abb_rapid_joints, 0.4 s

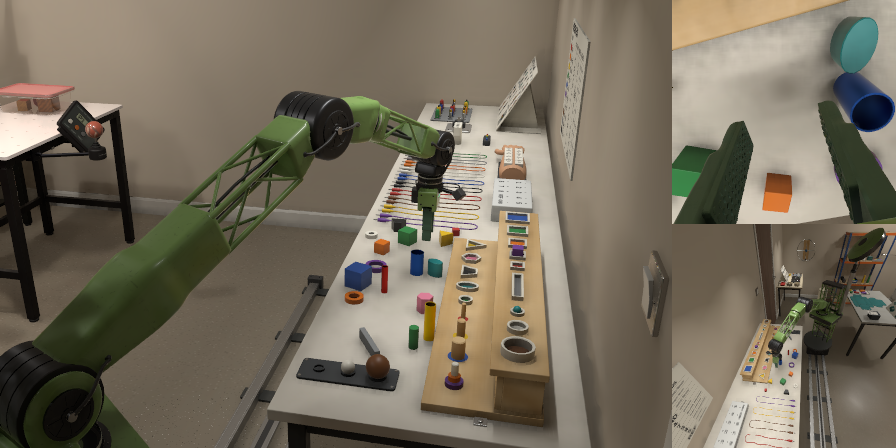R joints -11 61 53 0 66 63, 1105 205 82, 0 0 -100, -79 -62 0, 49. Torso joints 550. Base. Camera -154 -983 826, 58 72 -38, 78 -63 0
MoveAbsJ [-11.1,60.8,53.0,-0.1,66.2,63.0], vmax, fine, tool0;
g_MoveTo 48.8;
Set_torso [550.1];
Set_base [0.0,0.0,0.0];

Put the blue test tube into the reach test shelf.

MoveAbsJ [-10.6,56.4,63.5,-0.1,60.1,62.5], vmax, fine, tool0;
Set_base [0.1,0.0,0.0];
